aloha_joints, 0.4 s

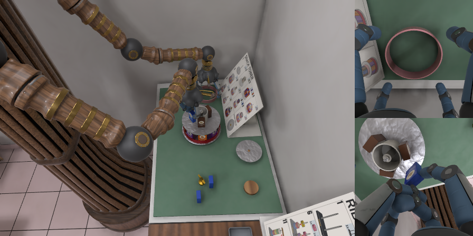R joints 22 49 -94 90 49 -88 -137, 581 48 260, 0 -1 -100, -88 -47 0, 0, tips 0 19 149, 31 -1 180, 0 -24 109, -23 1 180. L joints 5 25 14 53 -6 -77 30, 685 376 72, 0 0 -100, -70 -72 0, 162, tips 0 91 179, 91 0 179, 0 -91 179, -91 0 179. Torso joints 685. Base. Camera 602 -698 1195, -8 60 -79, 100 1 -9
[0.084, 0.431, 0.241, 0.918, -0.104, -1.337, 0.522, 0.83, 0.000, 0.091, 0.179, 0.091, 0.000, 0.179, 0.000, -0.091, 0.179, -0.091, 0.000, 0.179, 0.383, 0.864, -1.633, 1.577, 0.858, -1.531, -2.394, 0.00, 0.000, 0.019, 0.149, 0.031, -0.001, 0.180, 0.000, -0.024, 0.109, -0.023, 0.001, 0.180, 0.685, 0.000, 0.000, 0.000]

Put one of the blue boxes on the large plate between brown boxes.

[0.084, 0.431, 0.241, 0.919, -0.104, -1.337, 0.522, 0.83, 0.000, 0.090, 0.179, 0.092, 0.000, 0.179, 0.000, -0.091, 0.179, -0.092, 0.000, 0.179, 0.318, 0.874, -1.608, 1.555, 0.871, -1.527, -2.405, 0.00, 0.000, 0.028, 0.138, 0.015, -0.001, 0.173, 0.000, -0.026, 0.113, -0.010, 0.000, 0.172, 0.685, 0.000, 0.000, 0.000]
